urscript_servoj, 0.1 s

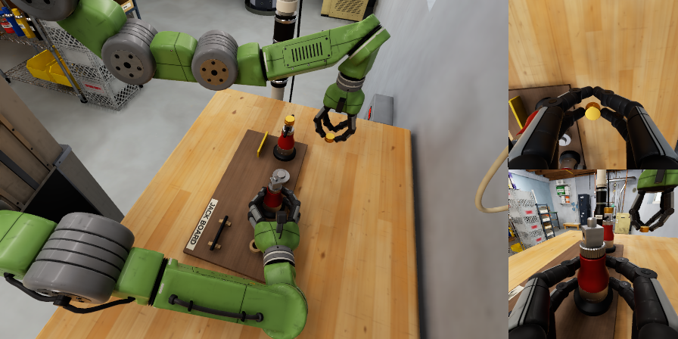R joints 1 3 66 1 115 -114 17, 507 41 64, -12 98 -19, 99 12 0, 26, tips 18 -21 146, 18 21 146, -18 29 146, -18 -29 146. L joints 6 37 36 33 130 134 -75, 657 258 92, 0 0 -100, 94 -34 0, 0, tips 19 6 146, 18 -7 146, -18 -20 147, -18 19 147. Torso joints 798. Base. Camera 488 -290 589, -5 61 -79, 99 11 2
servoj([0.0150, 0.0555, 1.1480, 0.0227, 2.0090, -1.9958, 0.2903]) # right
rq_move(202) # right
set_thumb([0.018, -0.021, 0.146]) # right
set_index([0.018, 0.021, 0.146]) # right
set_middle([-0.018, 0.029, 0.146]) # right
set_ring([-0.018, -0.029, 0.146]) # right
servoj([0.1026, 0.6524, 0.6199, 0.5792, 2.2712, 2.3390, -1.3150]) # left
rq_move(255) # left
set_thumb([0.019, 0.006, 0.146]) # left
set_index([0.018, -0.007, 0.146]) # left
set_middle([-0.018, -0.020, 0.147]) # left
set_ring([-0.018, 0.019, 0.147]) # left
set_torso([0.798])
set_base([0.000, 0.000, 0.0000])

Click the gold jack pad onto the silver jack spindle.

servoj([0.0147, 0.0665, 1.1350, 0.0214, 2.0157, -1.9971, 0.2852]) # right
rq_move(232) # right
set_thumb([0.019, -0.007, 0.141]) # right
set_index([0.019, 0.006, 0.141]) # right
set_middle([-0.017, 0.012, 0.142]) # right
set_ring([-0.017, -0.009, 0.140]) # right
servoj([0.0566, 0.6430, 0.6682, 0.5782, 2.2140, 2.4202, -1.2482]) # left
set_thumb([0.019, 0.002, 0.145]) # left
set_index([0.018, -0.002, 0.144]) # left
set_middle([-0.018, -0.015, 0.145]) # left
set_ring([-0.018, 0.015, 0.145]) # left
set_base([0.000, 0.000, 0.0001])
